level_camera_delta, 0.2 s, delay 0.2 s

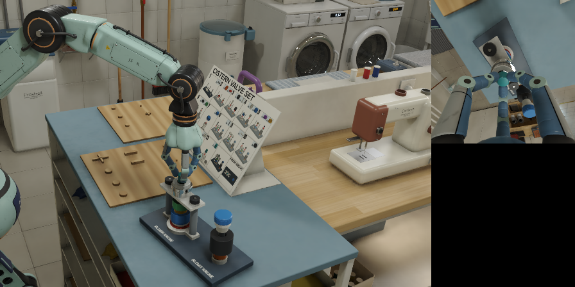R -40 711 1127, 0 100 0, 94 0 -35, 17, tips 0 -17 146, 14 8 146, -15 8 146. Base. Camera 902, 3 48 88, 100 -6 0

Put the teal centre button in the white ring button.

R500503500500500500485t500506498i490496495m510496496 B500500500
